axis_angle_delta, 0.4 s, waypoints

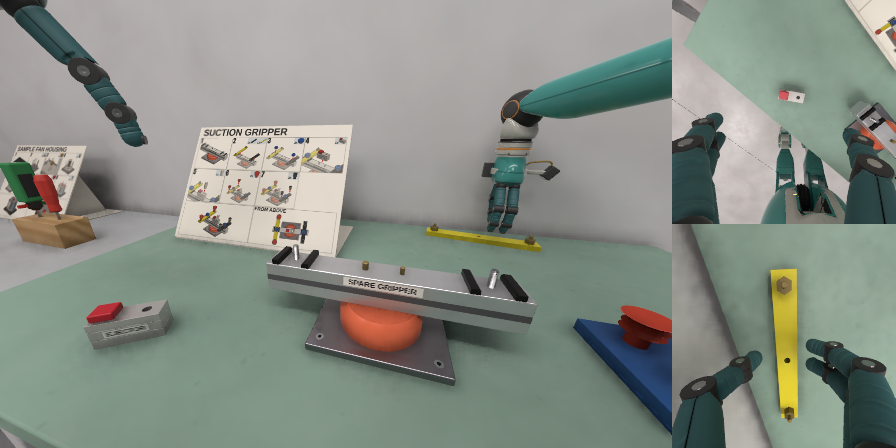R 494 -581 53, 0 0 -100, -67 74 0, 47, tips 0 -33 145, 12 32 146, -12 32 146. L 492 123 239, 0 0 -100, 0 -100 0, 126, tips 0 75 145, 12 -74 147, -12 -74 147. Base. Head -24 20. Camera 193 -38 228, 86 -38 -34, -41 -91 0

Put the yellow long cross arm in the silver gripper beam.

right position: 1.5 2.1 -2.6; rotation: -0.04 -0.82 -0.57 0.1; gripper: 4.8; thumb: 0.0 0.0 0.0; index: 0.0 0.1 0.0; middle: 0.0 0.1 0.0
left position: 0.0 0.0 0.1; rotation: -0.61 0.76 -0.23 0.2
base: 0.0 0.0 0.0
head: 0.4 -0.1
